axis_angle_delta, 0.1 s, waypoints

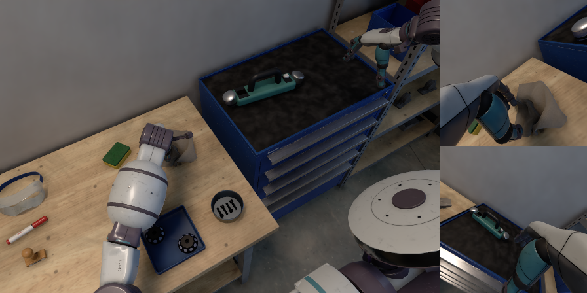R 590 -321 329, 0 0 -100, 100 0 0, 119, tips 21 -13 152, 30 130 154, 6 130 155. L 818 316 65, 0 -1 -100, -100 8 0, 47, tips 21 -24 153, 30 -91 155, 6 -92 155. Camera 121 438 1032, 51 -26 -82, -49 -87 -3

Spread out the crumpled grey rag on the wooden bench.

right position: 0.0 0.0 0.0
left position: 0.1 0.1 -0.9; gripper: 4.4; thumb: 0.0 -0.2 0.0; index: 0.0 0.3 0.0; middle: 0.0 0.3 -0.1
